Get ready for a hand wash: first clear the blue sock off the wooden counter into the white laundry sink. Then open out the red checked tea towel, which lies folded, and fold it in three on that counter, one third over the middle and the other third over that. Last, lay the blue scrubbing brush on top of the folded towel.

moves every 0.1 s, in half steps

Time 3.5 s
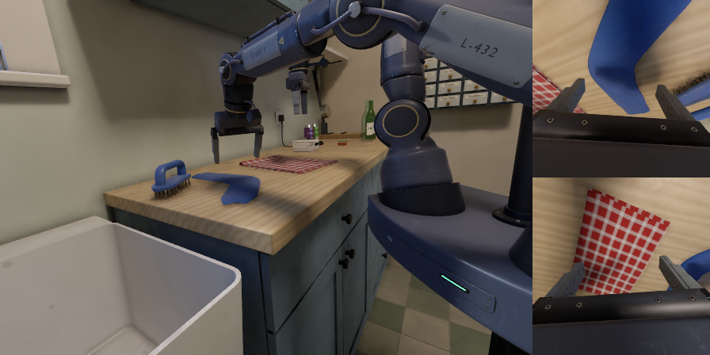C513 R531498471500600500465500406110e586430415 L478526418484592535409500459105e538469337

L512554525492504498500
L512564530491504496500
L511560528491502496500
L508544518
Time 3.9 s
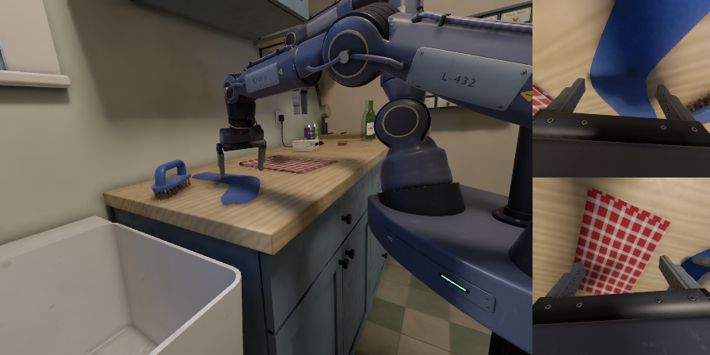C513 R531498471500600500465500406110e586430415 L480537423488594531408500461105e538480346

L508524509497500499500
L503506501
hold
hold
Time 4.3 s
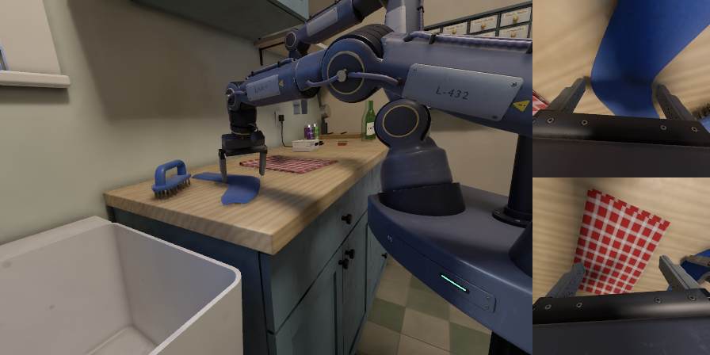C513 R531498471500600500465500406110e586430415 L480541425488595529408500461105e538484348

L503502498
L503506498
L503510498
L503514496
L503514496
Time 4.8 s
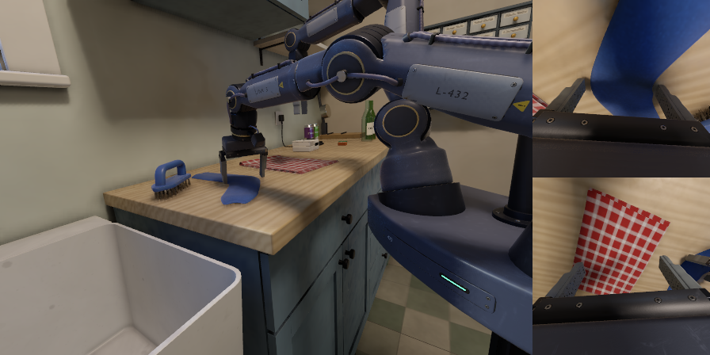C513 R531498471500600500465500406110e586430415 L480542425488595529408500461105e538484348

L503512496
L502512499
L502512499
L503500498
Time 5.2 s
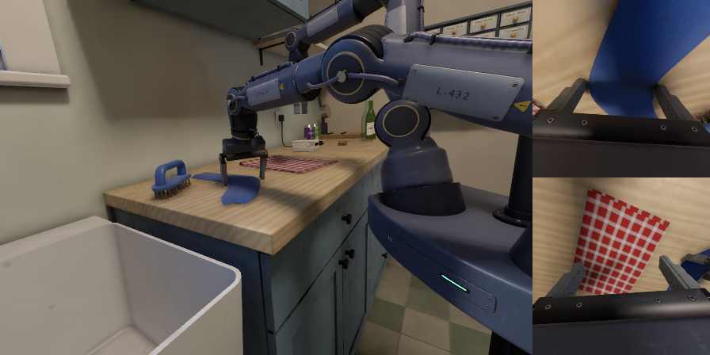C513 R531498471500600500465500406110e586430415 L480544425488595529408500461105e538484348

hold
hold
hold
hold
hold
